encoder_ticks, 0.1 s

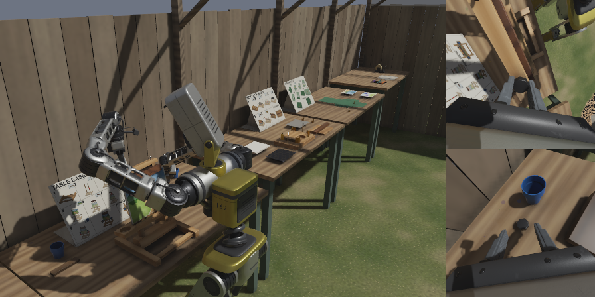R joints 86 26 -123 53 62 -54 -86, 661 -350 59, 46 -45 -76, -70 -71 0, 55. L joints 122 31 -99 86 -52 107 -70, 407 138 379, -21 0 -98, -77 61 16, 27. Torso joints 368. Base. Camera -760 1025 1036, 55 -75 -38, -81 -59 0
3027,2343,652,2650,2753,1433,1074,55,3441,2402,927,3023,1452,3267,1249,27,368,0,0,2048

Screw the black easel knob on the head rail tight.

3028,2343,652,2650,2753,1432,1073,55,3459,2397,900,3019,1467,3258,1173,0,368,0,0,2048
